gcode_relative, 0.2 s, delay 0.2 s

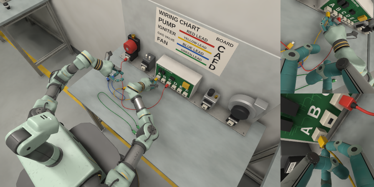R 700 128 923, 84 4 -54, -54 -5 -84, 14, tips 0 28 101, 8 1 143, -9 1 143. L 525 232 1069, 57 -48 -67, 51 -43 75, 35, tips 0 -29 103, 21 -12 147, -21 -12 147. Base. Camera 163 -315 1896, 35 39 -85, 71 -71 -3

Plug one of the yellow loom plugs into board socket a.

T1 G91 G1 X6.1 Y0.5 Z1.3 A0.0 B0.0 C0.0 S0.1
